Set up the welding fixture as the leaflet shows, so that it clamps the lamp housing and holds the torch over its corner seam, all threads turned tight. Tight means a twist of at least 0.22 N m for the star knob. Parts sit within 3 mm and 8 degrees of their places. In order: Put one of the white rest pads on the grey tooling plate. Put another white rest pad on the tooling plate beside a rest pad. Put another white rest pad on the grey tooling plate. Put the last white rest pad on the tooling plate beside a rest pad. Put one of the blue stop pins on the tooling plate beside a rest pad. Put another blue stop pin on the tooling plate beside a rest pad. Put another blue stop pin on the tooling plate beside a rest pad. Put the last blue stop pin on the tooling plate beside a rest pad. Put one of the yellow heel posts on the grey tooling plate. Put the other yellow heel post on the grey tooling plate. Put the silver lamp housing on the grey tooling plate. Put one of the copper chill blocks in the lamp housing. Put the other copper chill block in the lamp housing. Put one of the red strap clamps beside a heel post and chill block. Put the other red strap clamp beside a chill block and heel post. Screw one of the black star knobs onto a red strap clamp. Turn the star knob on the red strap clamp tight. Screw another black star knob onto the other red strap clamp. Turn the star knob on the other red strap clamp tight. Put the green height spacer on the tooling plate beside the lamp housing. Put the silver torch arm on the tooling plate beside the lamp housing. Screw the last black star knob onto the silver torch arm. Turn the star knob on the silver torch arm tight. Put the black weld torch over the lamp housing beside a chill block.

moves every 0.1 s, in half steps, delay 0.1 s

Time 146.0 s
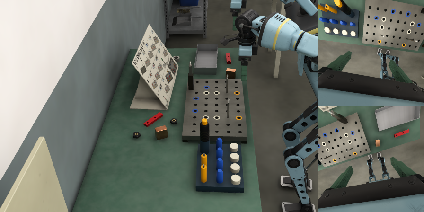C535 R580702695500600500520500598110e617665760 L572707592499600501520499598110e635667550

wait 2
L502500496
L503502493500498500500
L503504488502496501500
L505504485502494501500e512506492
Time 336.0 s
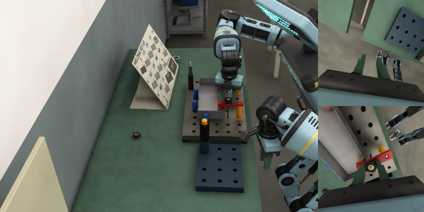C535 R561754610499600499585500447032e570694687 L572730488499600498495502600032e633705449

R499500502501606498500
R499500502499606497500
R500500500499606497500e504482500
R500500500499606497500
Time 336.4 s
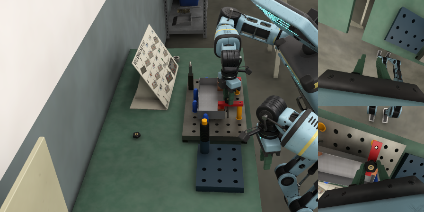C535 R561754610499600499520500402032e570691687 L572730488498600498495502600032e633705449

R500500500498606499500
R500500500498606499500
R500500500498604499500e505482498
R500500500498606499500
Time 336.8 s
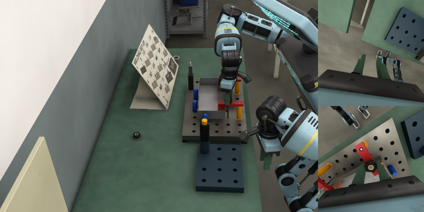C535 R561754610499600500444499417032e571687686 L572730488499600498495502600032e633704449

R500500500498606499500
R500500500498598499511
R500500500498560499500e505486498
R498500499500522500500
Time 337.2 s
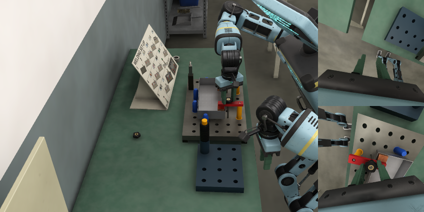C535 R561754610499600500405499470043e572684685 L572730488499600498495502600032e633704449

R500500500500504500500
hold
hold
hold
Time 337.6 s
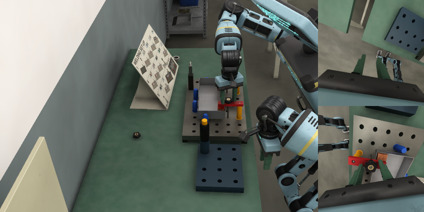C535 R561754610499600500404499472043e572683685 L572730488498600498495502600032e633704449

R500500500500454500500
R500500500500410500500
R500500500500396500500
R500500500499394502500e496518505
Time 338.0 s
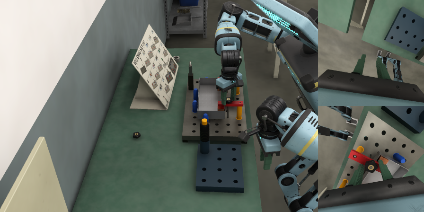C535 R561754610499600499432499426043e571687686 L572730488499600498495502600032e633704449

R500500500500394500500
R500500500500394500500
R500502500500394500500e497514503
R500500500500394500500
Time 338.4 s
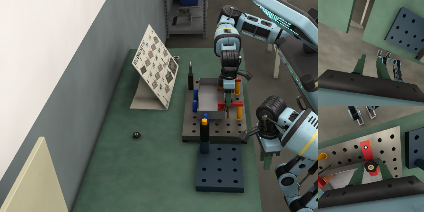C535 R561754610500600499506499400043e570691687 L572730488499600498495502600032e633704449

R500500500500394500500
R500500500499394502500e497514501
R500500500499394502500
R500500500500394500500
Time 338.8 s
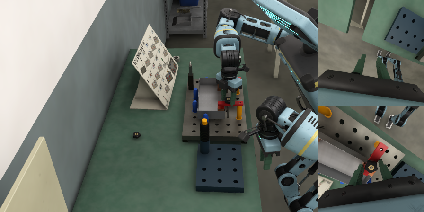C535 R561754610499600499577500436043e570694687 L572730488499600498495502600032e633704449

R500500500500396500500e498508499
R500500500500396500500
R500500500500394500500
R500500500500394500500
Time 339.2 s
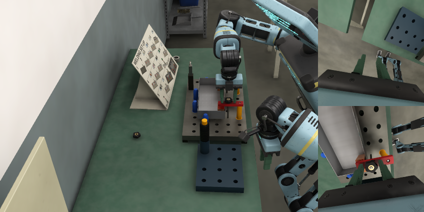C535 R561754610500600500599500511043e569697687 L572730488499600498495502600032e633704449

R500500500500396500500e498508499
R500500500500394500500
R500500500500394500500
R502502501500394500500
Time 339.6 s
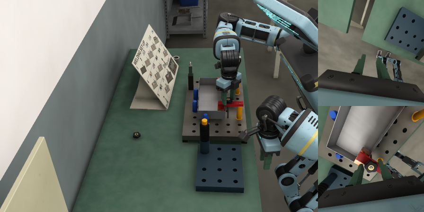C535 R561754610500600500561500580043e568699687 L572730488499600498495502600032e633704449

R500500500500396500500e498508499
R500500500500396500500
R500500500500394500500
R500500500500394500500e499508502
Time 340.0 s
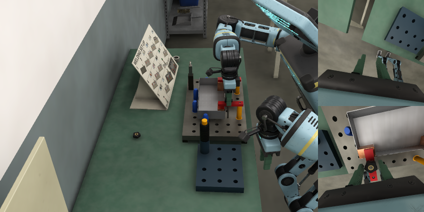C535 R561754610500600500485500599043e568702687 L572730488499600498495502600032e633704449

R500500500500394500500
R500500500500394500500
R500502500500394500500e499508502
R500500500499402502500
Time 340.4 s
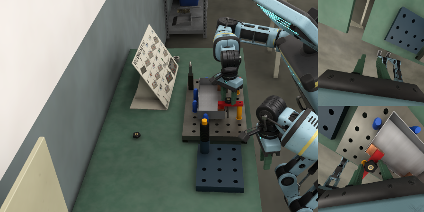C535 R561754610499600500418499558043e568704687 L572730488499600498495502600032e633704449

R500500500499438502500
R500500500500480500500
hold
R500500500500500500478
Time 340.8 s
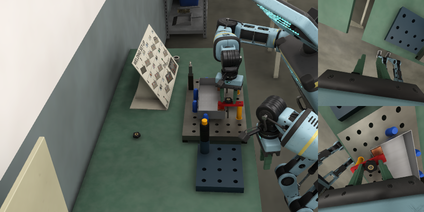C535 R561754610499600500406499533043e568705687 L572730488499600498495502600032e633704449

hold
hold
hold
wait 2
R500500500500546500500
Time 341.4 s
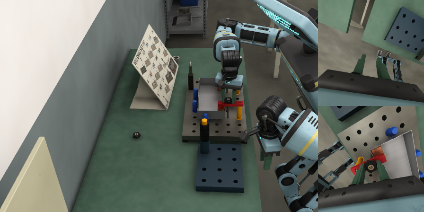C535 R561754610499600500406499533033e568705687 L572730488499600498495502600032e633704449

R500500500500590500500e501488498
R500500500500604500500
R500500500501606498500
R500500500501604498500e501488498
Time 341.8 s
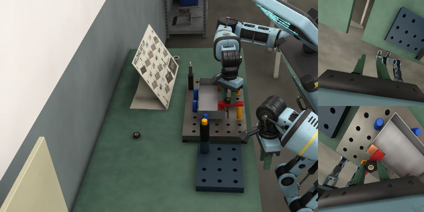C535 R561754610499600500444499583033e568703687 L572730488499600498495502600032e633704449

R500500500500606500500
R500500500500606500500
R499500502500606500500e503488503
R499500502500606500500
